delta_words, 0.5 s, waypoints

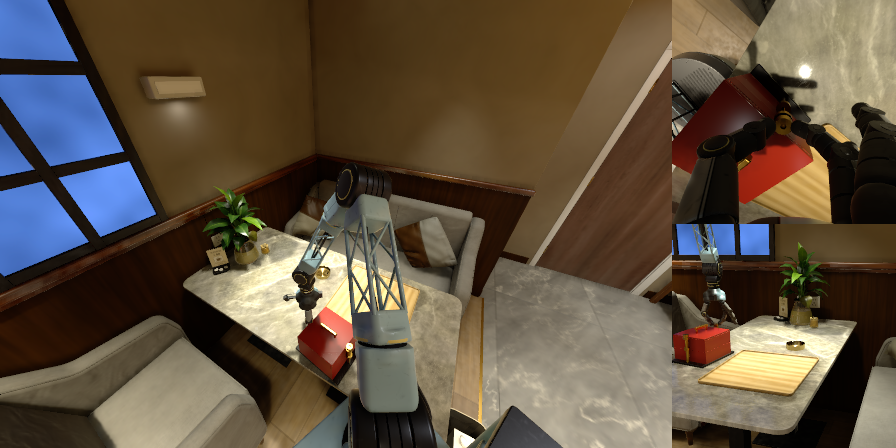R -124 925 643, -1 100 0, -12 0 99, 19, tips 0 -23 175, 30 97 175, 0 19 177, -30 99 175. Base. Camera 1089, 0 55 84, 100 0 0

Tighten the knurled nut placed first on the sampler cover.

R right 2 down 3 near 1 cw 62 close 15t500502500i500509495m500495499r500507496 B500500500
